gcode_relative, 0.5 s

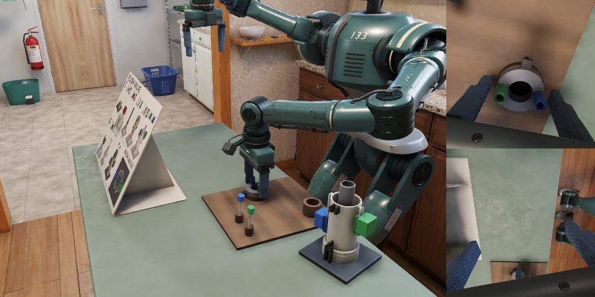R 473 -219 333, 0 1 -100, -97 -24 0, 110. L 478 147 37, -1 -1 -100, -1 -100 1, 74. Base. Camera 887 956 546, -34 -85 -40, -93 38 -3

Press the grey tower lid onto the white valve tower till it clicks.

T2 G91 G1 X0.8 Y0.0 Z-0.4 A0.0 B0.0 C0.1 S18.9
